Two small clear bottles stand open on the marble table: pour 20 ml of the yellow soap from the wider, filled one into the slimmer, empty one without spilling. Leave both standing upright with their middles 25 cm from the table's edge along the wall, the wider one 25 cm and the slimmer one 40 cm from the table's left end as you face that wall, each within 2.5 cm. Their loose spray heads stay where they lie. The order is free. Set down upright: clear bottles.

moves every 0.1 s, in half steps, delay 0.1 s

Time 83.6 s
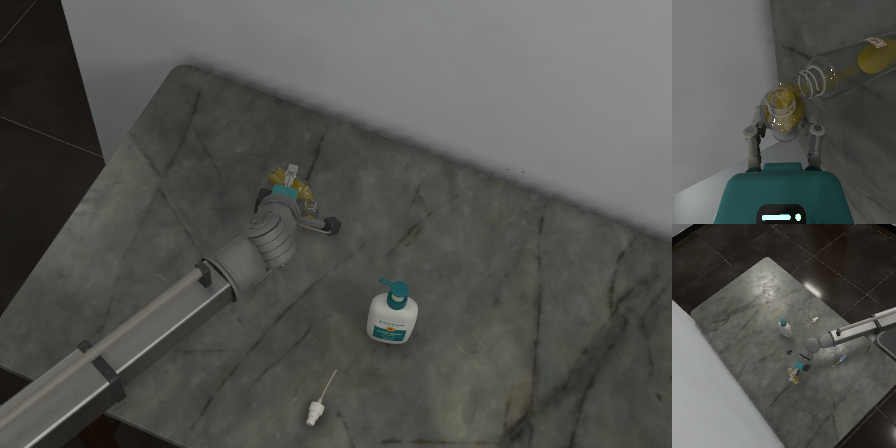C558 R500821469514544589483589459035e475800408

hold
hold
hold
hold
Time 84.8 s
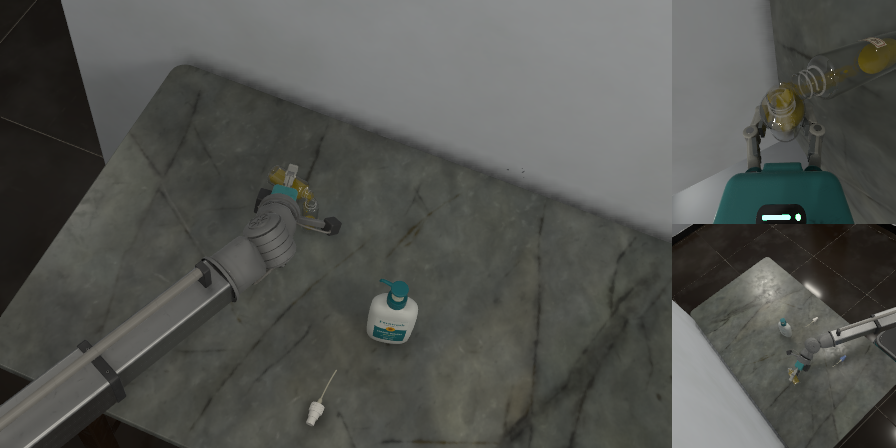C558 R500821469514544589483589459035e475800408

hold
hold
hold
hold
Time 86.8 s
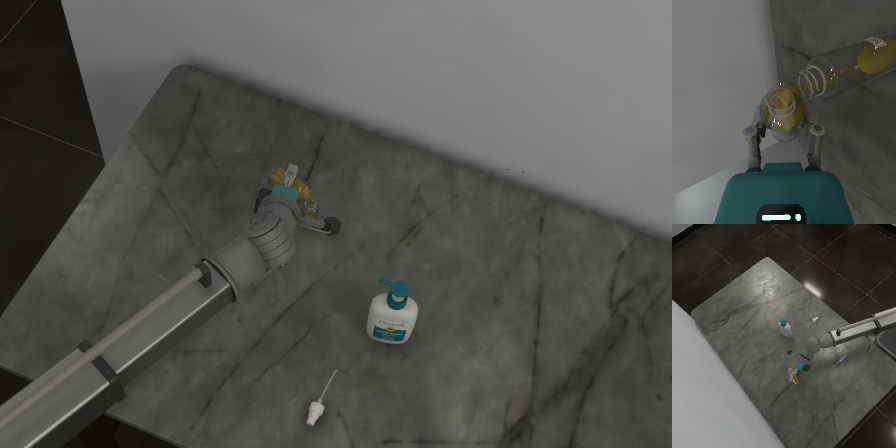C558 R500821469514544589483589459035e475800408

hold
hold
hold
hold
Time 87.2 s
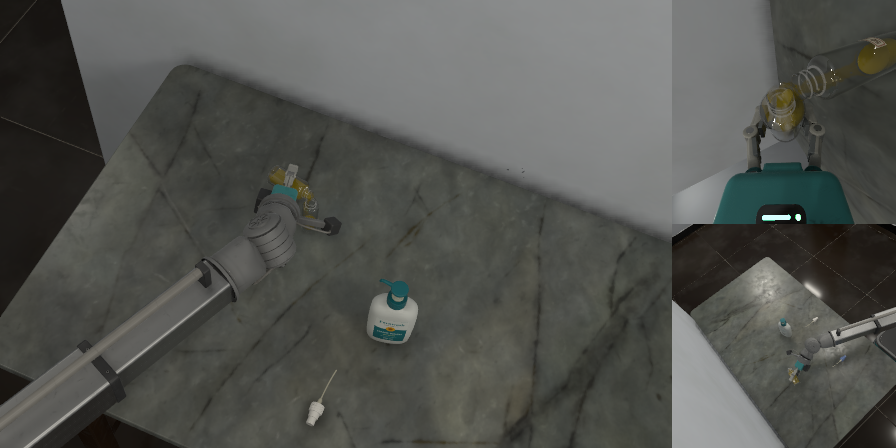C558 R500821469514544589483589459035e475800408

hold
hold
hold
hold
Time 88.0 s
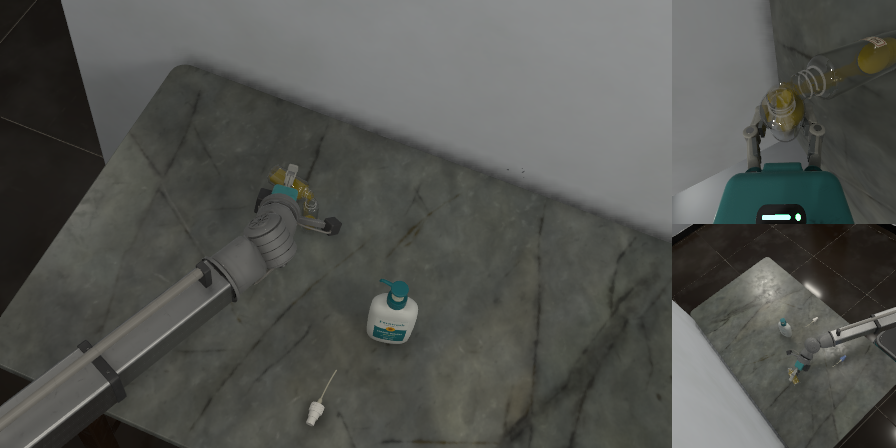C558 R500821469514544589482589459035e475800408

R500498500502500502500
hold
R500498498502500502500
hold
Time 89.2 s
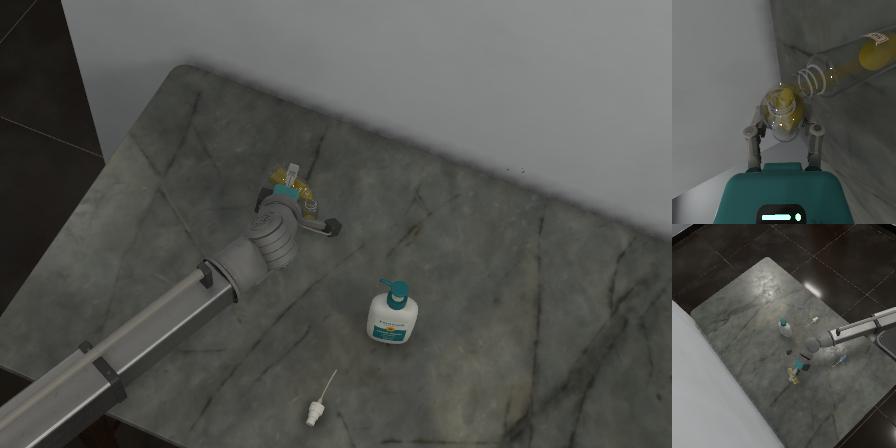C558 R500821469513543590479589461035e475800408

hold
hold
hold
hold
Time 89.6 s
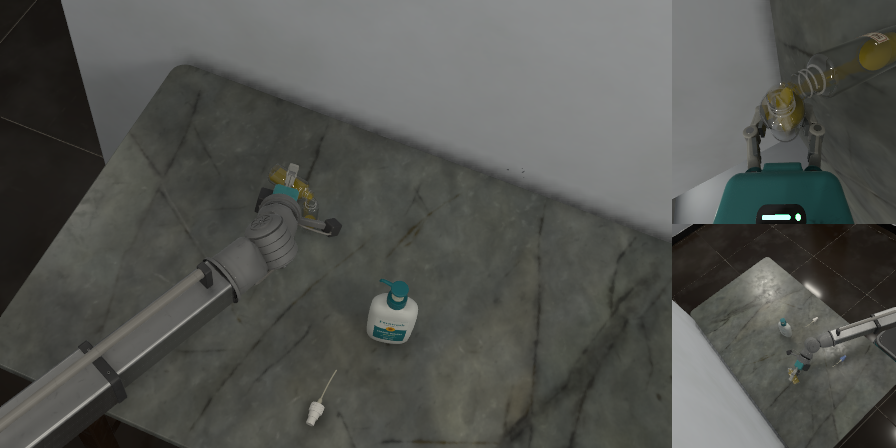C558 R500821469513543590479589461035e475800408

hold
hold
hold
hold
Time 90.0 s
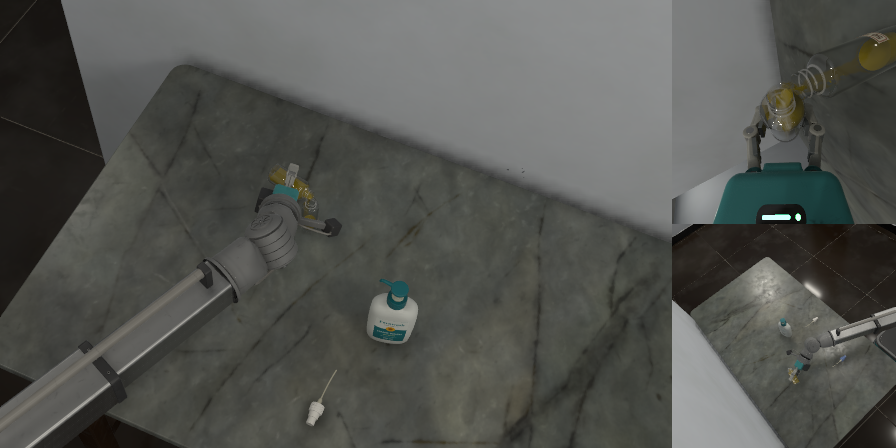C558 R500821469513543590479589461035e475800408

hold
hold
hold
hold
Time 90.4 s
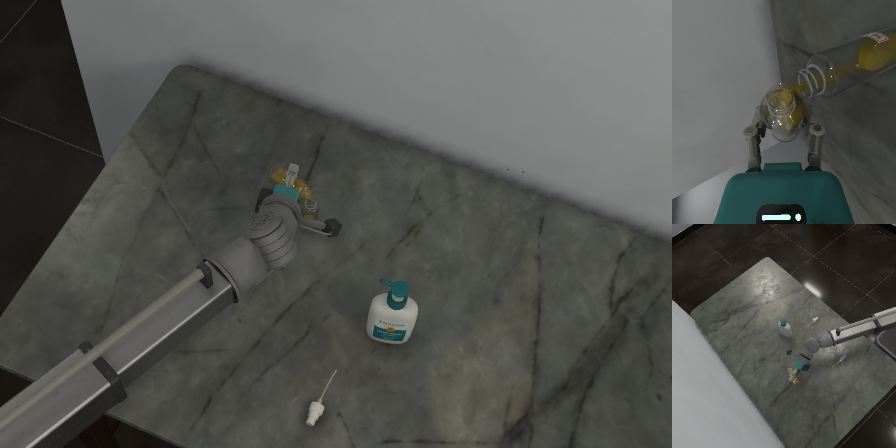C558 R500821469513543590479589461035e475800408

hold
hold
hold
hold
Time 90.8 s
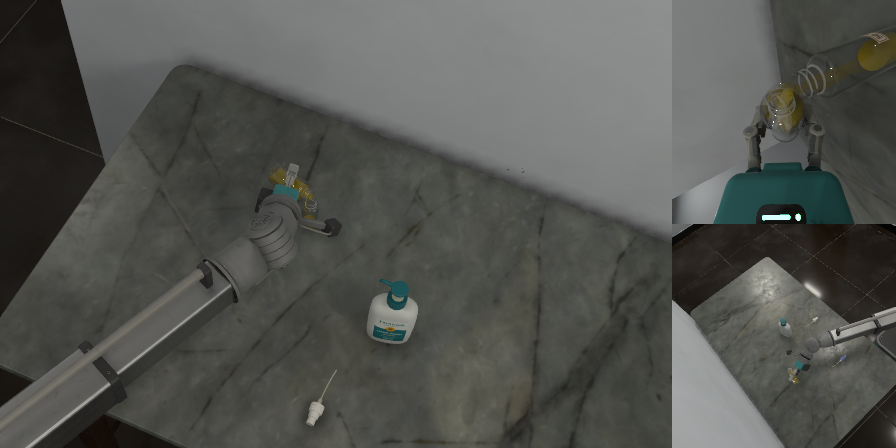C558 R500821469513543590479589461035e475800408

hold
hold
hold
hold
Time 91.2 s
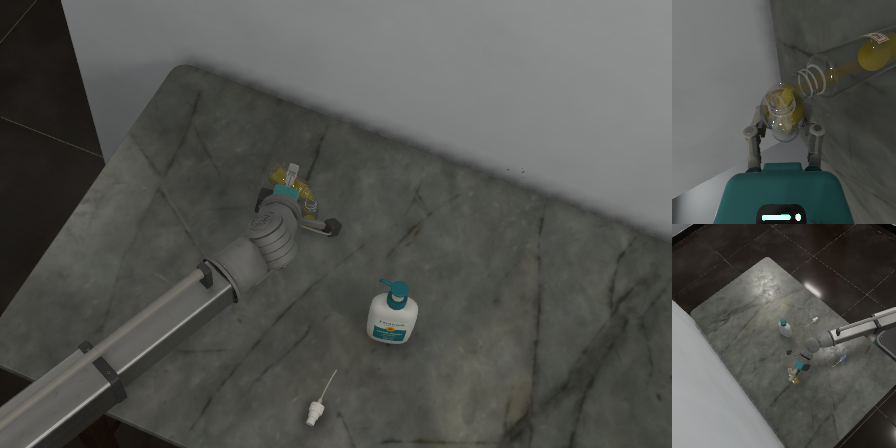C558 R500821469513543590479589461035e475800408

hold
hold
hold
hold
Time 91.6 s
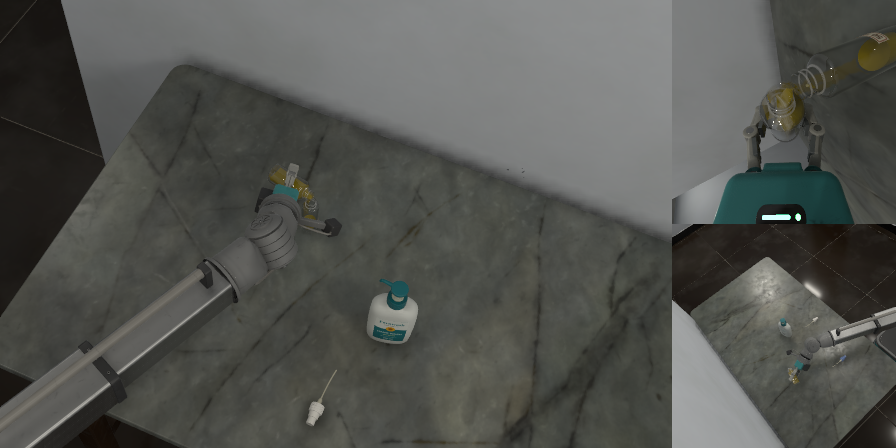C558 R500821469513543590479589461035e475800408

hold
hold
hold
hold
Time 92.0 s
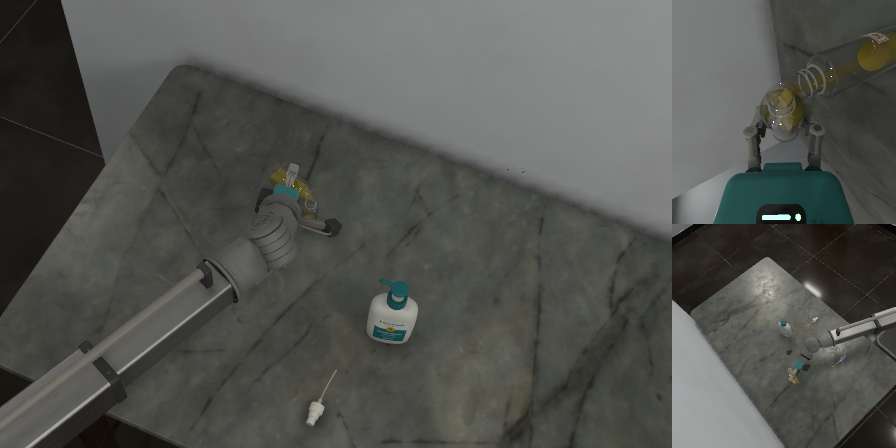C558 R500821469513543590479589461035e475800408

hold
hold
hold
hold
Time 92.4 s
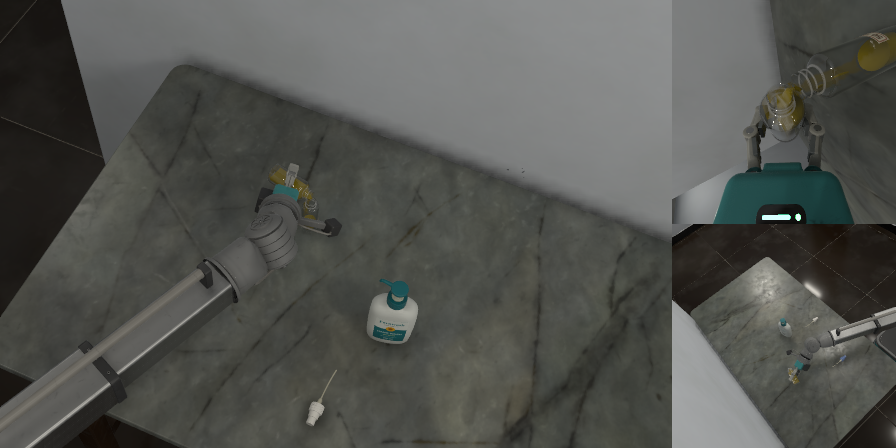C558 R500821469513543590479589461035e475800408

hold
hold
hold
hold
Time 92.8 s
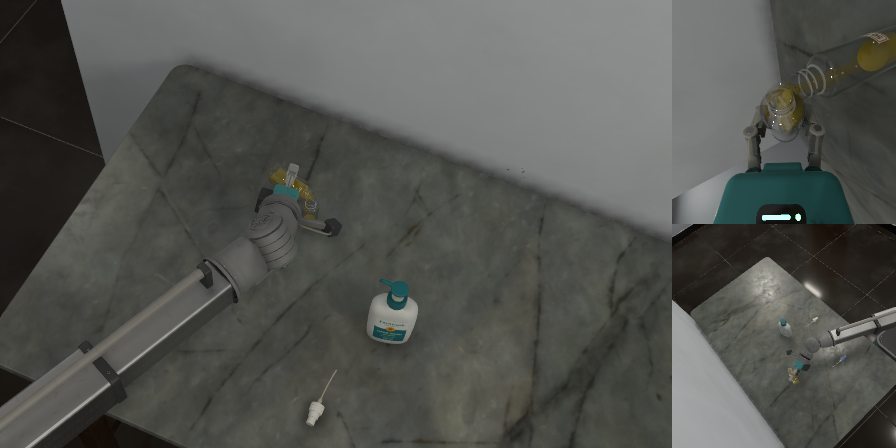C558 R500821469513543590479589461035e475800408

hold
hold
hold
hold
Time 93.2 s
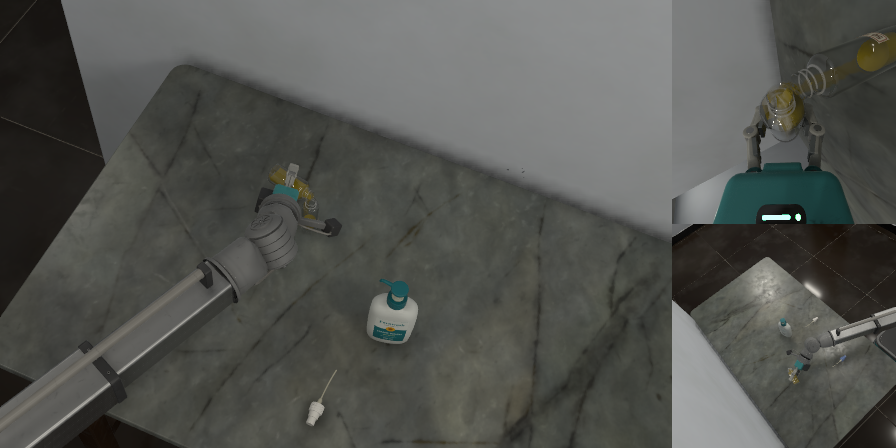C558 R500821469513543590479589461035e475800408

hold
hold
hold
hold
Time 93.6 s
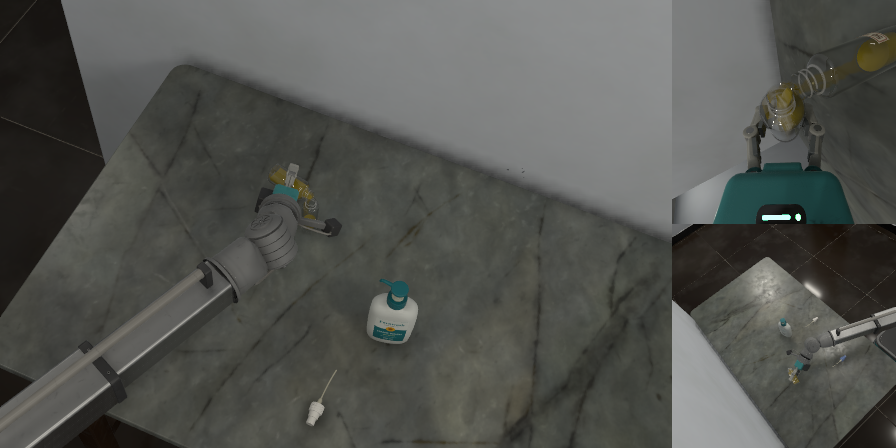C558 R500821469513543590479589461035e475800408

hold
hold
hold
hold
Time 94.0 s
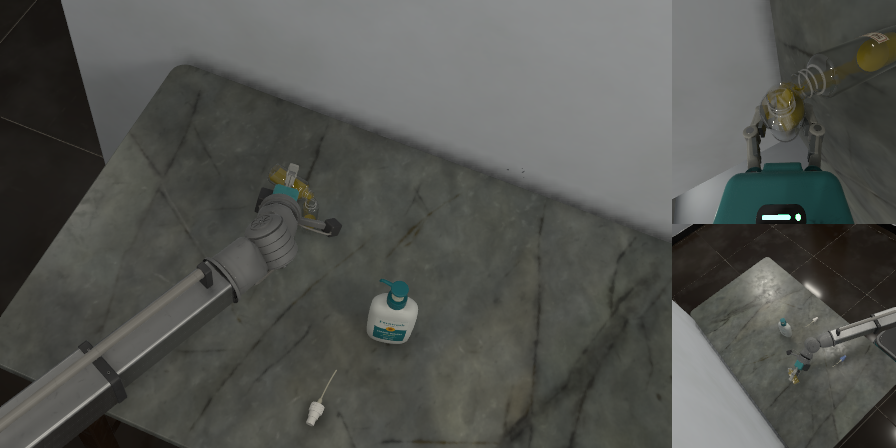C558 R500821469513543590479589461035e475800408

hold
hold
hold
hold
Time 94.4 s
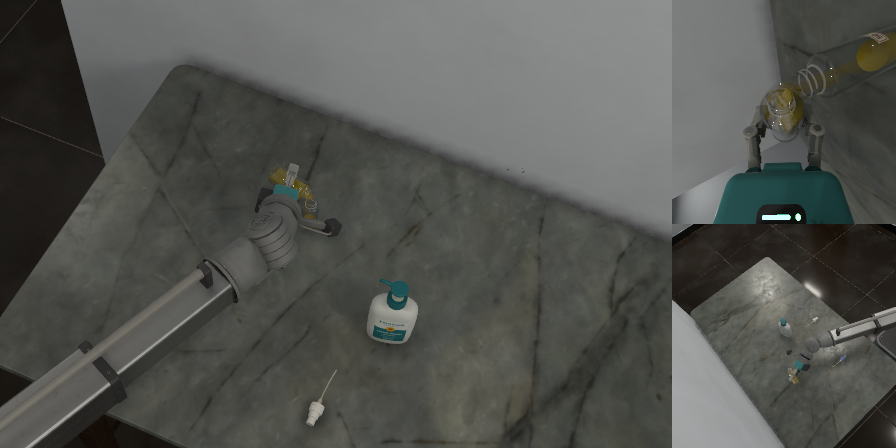C558 R500821469513543590479589461035e475800408

hold
hold
hold
hold
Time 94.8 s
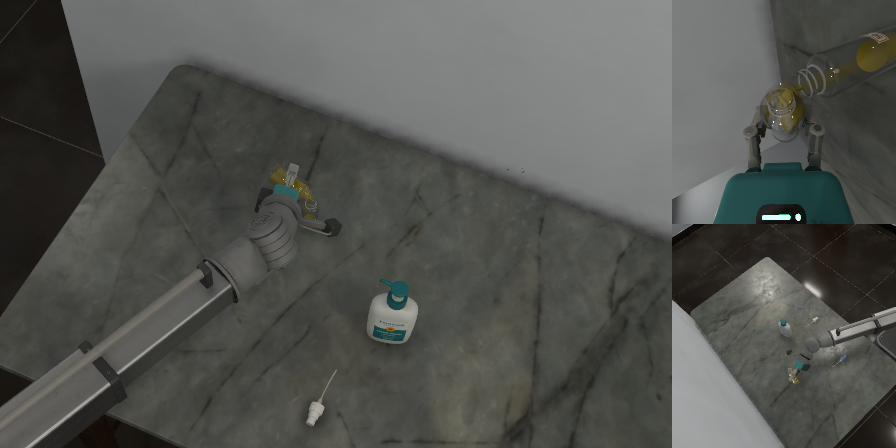C558 R500821469513543590479589461035e475800408

hold
hold
hold
hold
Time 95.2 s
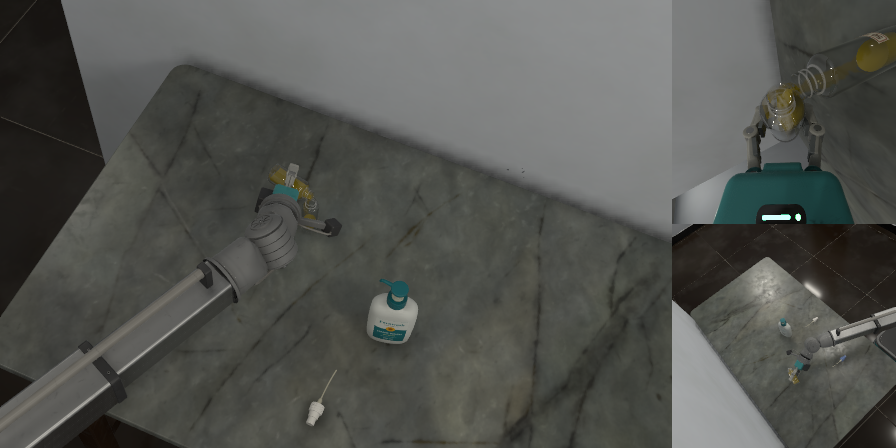C558 R500821469513543590479589461035e475800408

hold
hold
hold
hold
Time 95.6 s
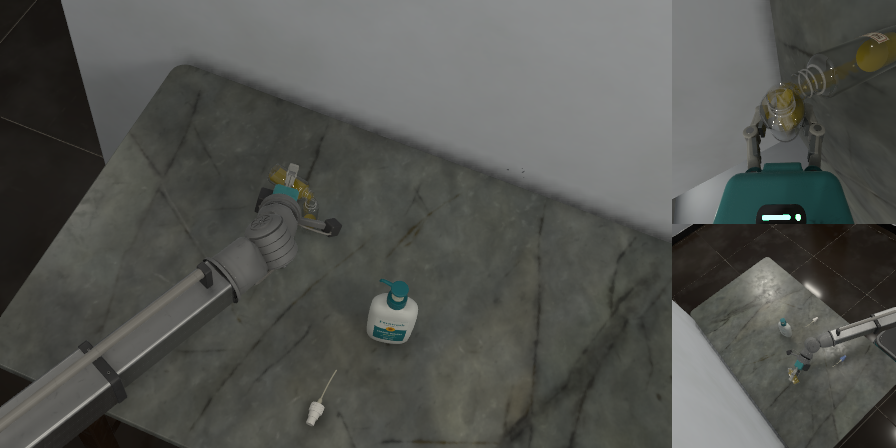C558 R500821469513543590479589461035e475800408

hold
hold
hold
hold
